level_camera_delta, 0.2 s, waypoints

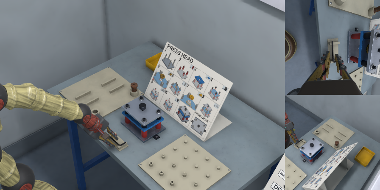R -149 1432 1364, 38 87 32, 66 -50 56, 18. Base. Camera 1470, -1 65 76, 100 1 0

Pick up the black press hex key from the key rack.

R506512505500500500500 B500500500
